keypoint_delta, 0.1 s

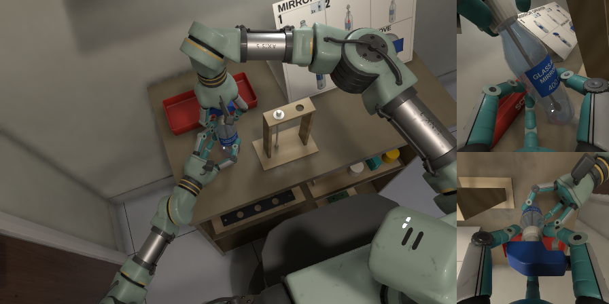R -87 687 418, 0 100 -1, -98 0 18, 43, tips 0 -32 147, 25 14 147, -24 14 147. L -103 796 419, 48 0 88, 88 0 -48, 43, tips 0 50 146, 10 -15 142, -14 -15 142. Base. Camera 883, -9 90 42, 99 10 0

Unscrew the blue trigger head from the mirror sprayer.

R500500500494500501505500499t500501500i495498500m504498500 L500500500488501506514501493t500460487i501529491m498526493 B500500500
